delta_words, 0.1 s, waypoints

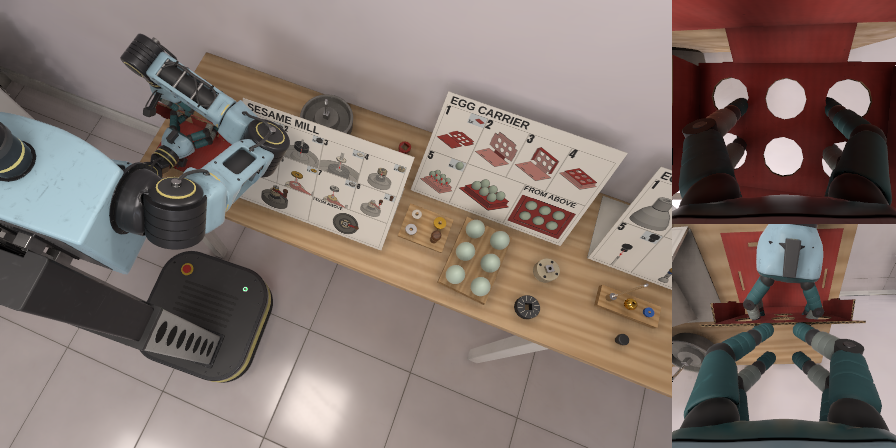R -376 1042 679, 7 99 15, -91 0 41, 19, tips 19 -18 131, 19 17 131, -19 17 131, -19 -18 131. L -363 1144 703, 50 9 86, -86 -1 50, 72, tips 21 44 131, 19 -44 132, -19 -42 132, -19 36 131. Base. Camera 1235, 0 95 33, 100 0 0

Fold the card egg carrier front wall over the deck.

R left 2 down 10 near 4 tipaway 1 open 4t500500501i500504501m500500500r500500500 L up 2 cw 1 close 15t498477498i500538492m500536494r500473496 B500500500
